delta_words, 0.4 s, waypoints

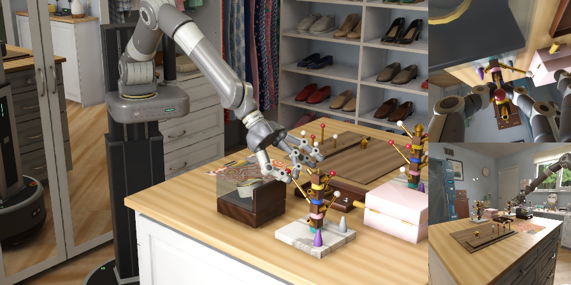R 205 659 1542, 53 72 -45, 80 -24 55, 3, tips 0 -15 175, 30 96 176, 0 11 178, -30 94 176. Base. Camera 823, -1 34 94, 100 2 0

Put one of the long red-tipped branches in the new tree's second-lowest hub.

R right 3 down 4 near 4 tipaway 0 close 3t500507497i500500500m500488495r500500500 B500500500
